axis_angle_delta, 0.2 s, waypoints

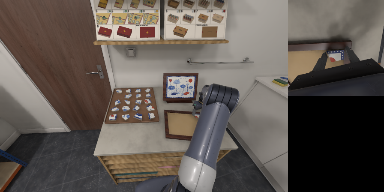R 544 -332 855, 0 0 -100, 4 -100 0, 62. Base. Camera 27 144 1492, 77 -7 -63, -10 -100 0

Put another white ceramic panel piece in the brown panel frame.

position: 0.0 0.0 0.2
base: 0.0 0.0 0.0
